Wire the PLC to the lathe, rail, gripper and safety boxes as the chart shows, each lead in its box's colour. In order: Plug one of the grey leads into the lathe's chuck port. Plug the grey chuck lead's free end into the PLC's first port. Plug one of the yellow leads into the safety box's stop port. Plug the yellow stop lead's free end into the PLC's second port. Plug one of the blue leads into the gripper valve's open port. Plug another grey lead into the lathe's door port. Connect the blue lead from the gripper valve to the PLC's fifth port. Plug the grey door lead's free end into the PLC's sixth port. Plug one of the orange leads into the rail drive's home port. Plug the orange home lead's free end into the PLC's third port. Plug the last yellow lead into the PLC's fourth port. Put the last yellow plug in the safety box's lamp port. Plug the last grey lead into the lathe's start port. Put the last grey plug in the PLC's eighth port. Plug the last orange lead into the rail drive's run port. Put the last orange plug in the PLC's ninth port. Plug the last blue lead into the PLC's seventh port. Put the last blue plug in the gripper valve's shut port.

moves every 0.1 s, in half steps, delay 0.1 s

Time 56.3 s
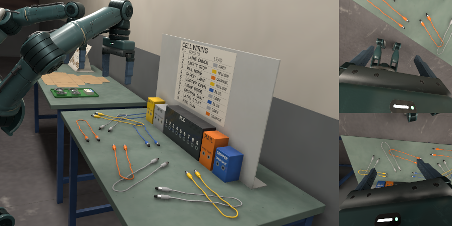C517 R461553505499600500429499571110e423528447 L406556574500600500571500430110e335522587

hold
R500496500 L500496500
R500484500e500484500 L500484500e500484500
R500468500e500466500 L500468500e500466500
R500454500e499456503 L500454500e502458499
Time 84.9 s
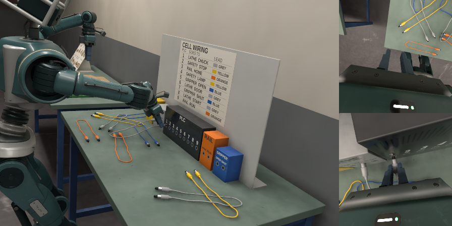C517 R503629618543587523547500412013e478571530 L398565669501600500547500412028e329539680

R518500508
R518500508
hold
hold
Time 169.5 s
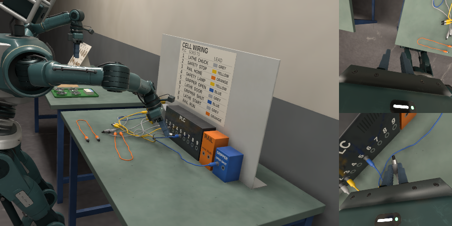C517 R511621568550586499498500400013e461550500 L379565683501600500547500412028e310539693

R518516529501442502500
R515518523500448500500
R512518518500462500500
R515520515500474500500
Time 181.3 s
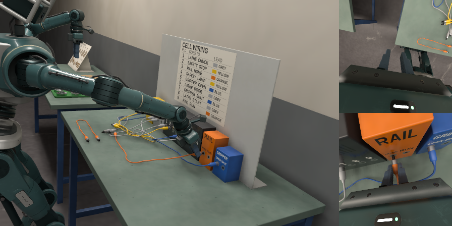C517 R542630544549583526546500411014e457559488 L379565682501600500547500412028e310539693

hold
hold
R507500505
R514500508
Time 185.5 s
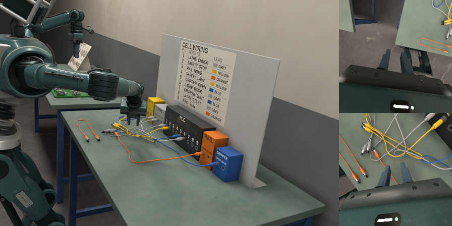C517 R469618584497586551600500506028e455553484 L379565682501600500547500412028e310539693

R437536531498470501500
R456532520500478500500
R478520510500488500500
R493508504
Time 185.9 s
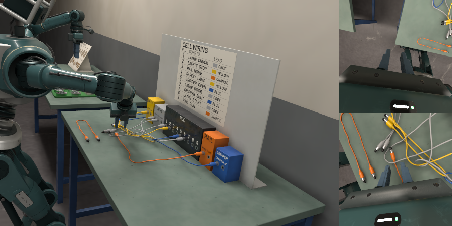C517 R455625591486587548596500529028e458557492 L379565683501600500547500412028e310539693

hold
R502500499500500500500
hold
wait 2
R492500523500498500492
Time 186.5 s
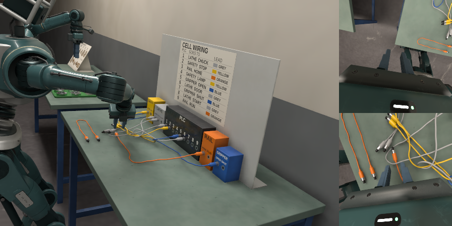C517 R454626592485587547595500530028e459557493 L379565683501600500547500412028e310539693

R484504545500496500500e516496549
R483520548500494500500e517500555
R488538536e510516543
R495548519500498500500e506524527
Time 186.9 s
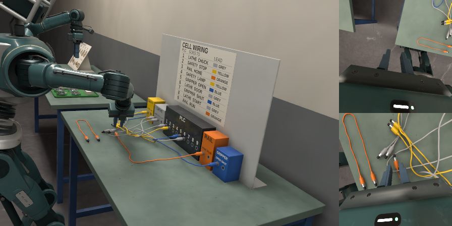C517 R451628599483587547594500533020e461557501 L379565683501600500547500412028e310538693

R498550505
R500544500
R500532500
R500514500
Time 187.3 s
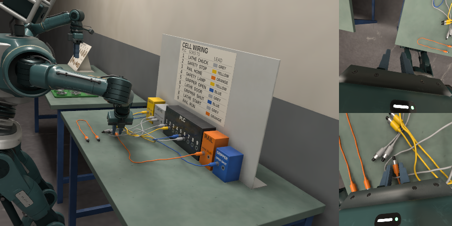C517 R450639601483587547594500534020e462562506 L379565683501600500547500412028e310539693

R500504500
hold
hold
hold
R500502500500500500480
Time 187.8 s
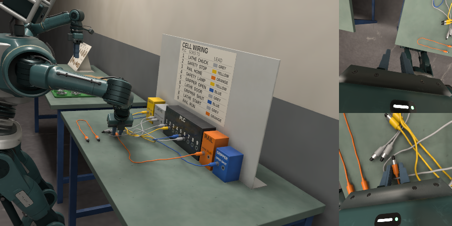C517 R450640602483587547594500534020e462563506 L379565682501600500547500412028e310539693

hold
hold
hold
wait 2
R503482501499502498500
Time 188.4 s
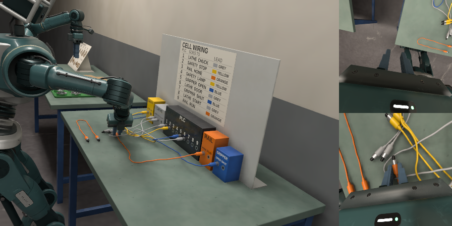C517 R450640601482587547594501534013e462563506 L379565682501600500547500412028e310539693

R503458501499508498500
R505442502502522499500
R514434501502538499500
R533426498500550500500
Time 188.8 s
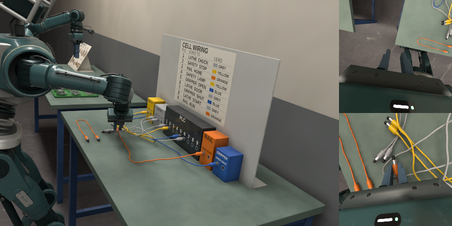C517 R451633602487587548596500526013e462559504 L379565683501600500547500412028e310539693

R550424495501558502500e494456485
R573436491501564502500
R592456488500564500500
R601480487502564499500
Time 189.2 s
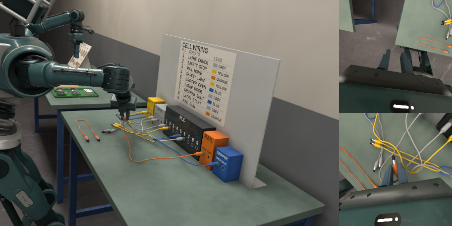C517 R462617601508587549599500484013e461551500 L379565683501600500547500412028e310539693

R605500487502564499500
R603514488500564500500
R599522493499564498500e509504541
R588532497501560497500
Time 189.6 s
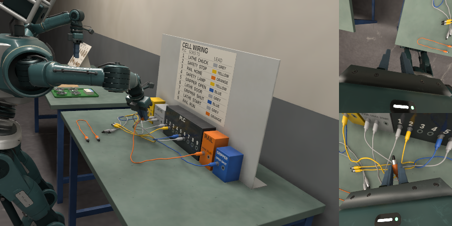C517 R485616598530587540580501440013e461551503 L379565682501600500547500412028e310539693

R572538501501550497500
R553538505500536500500
R538534506500524500500
R527532508
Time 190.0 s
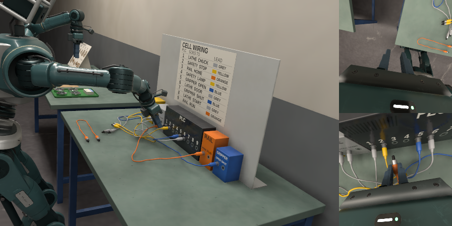C517 R501624598543587526551500414013e463554513 L379565683501600500547500412028e310539693

R518530508
R510518506500500500500
hold
hold
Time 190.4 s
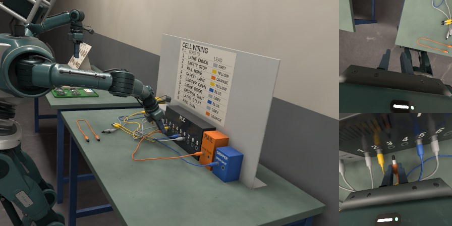C517 R506630600544587524547500412013e463558517 L379565683501600500547500412028e310539693

hold
hold
R511500508
R521498513500502500500
R521500513
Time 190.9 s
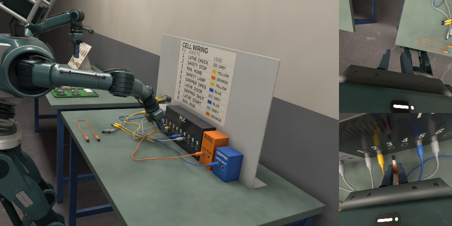C517 R506630600544586524547500412013e463558518 L379565682501600500547500412028e310539693

R516500507
R513500507
R513500507
hold
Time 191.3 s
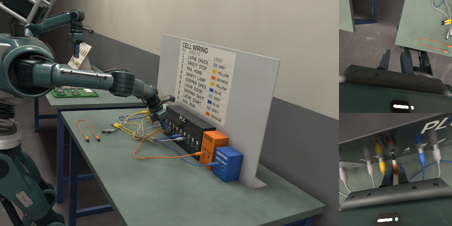C517 R510629602544587523546500411013e463559521 L379565683501600500547500412028e310539693

R504498503501500497500
R504498503
hold
hold
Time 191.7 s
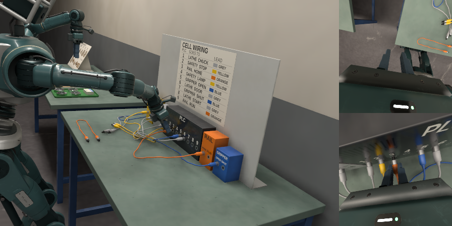C517 R511630603545587523546500411013e463559522 L379565682501600500547500412028e310539693

R510498506
R517498509
R517498509
R519498510
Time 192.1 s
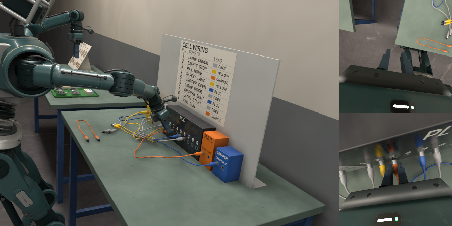C517 R512630603544587522546500411013e463559523 L379564682501600500547500412028e310539693

hold
hold
R510498506
hold
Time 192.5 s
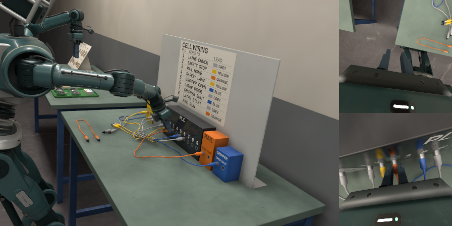C517 R513630604544587522546499411013e463560524 L379565682501600500547500412028e310539693

hold
R504498503
R498498501
R497498499e501488497
Re501494502
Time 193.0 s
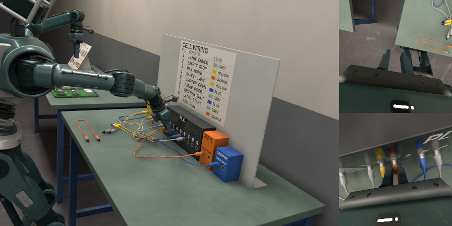C517 R513630604545586523546500411013e463560524 L379565683501600500547500412028e310539693

hold
hold
R498498501500500500515
hold
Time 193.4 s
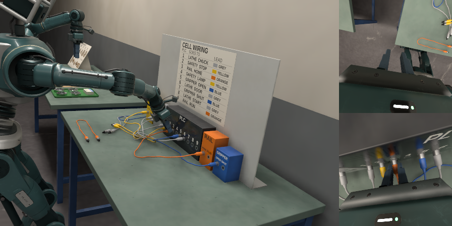C517 R513630604545586523546500411013e463559524 L379565683500600500547500412028e310539693

hold
R501500497
R499496498
R494478497500496500500
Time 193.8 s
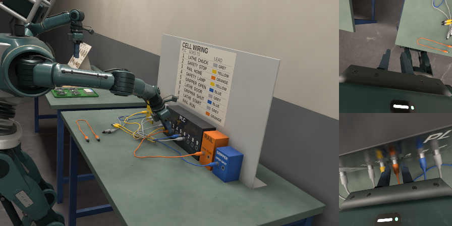C517 R513629604545586523546500411028e463559524 L379565683501600500547500412028e310539693

R486458496500488500500
R477454499500474500500
R469462506501462502500
R456470515501450502500
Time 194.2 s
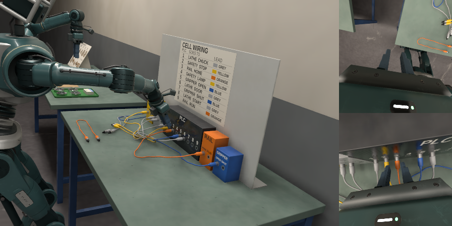C517 R509621603541586529558500419028e463555519 L379565683501600500547500412028e310539693

R442478523498440501500
R433486528498436501500
R431492529500436500500e500502491
R431498529500438500500e500506496
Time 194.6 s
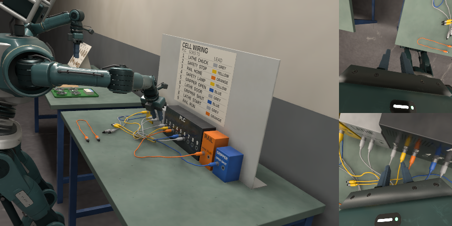C517 R496617608524587544588500452028e463554513 L379565683501600500547500412028e310539693

R432500526498438501500e500510504
R431502527499436503500e501514511 Le502500499
R431504527501436502500
R431508525500436500500
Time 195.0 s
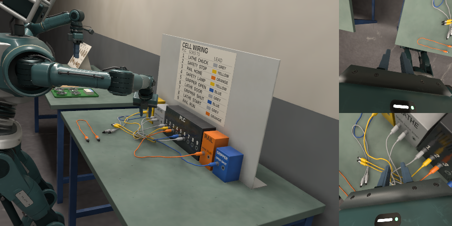C517 R481617615501586550600500498028e463556514 L379565683501600500547500412028e310538693

R432510522500436500500
R434516521500438500500
R436522520500438500500
R441528517498440501500
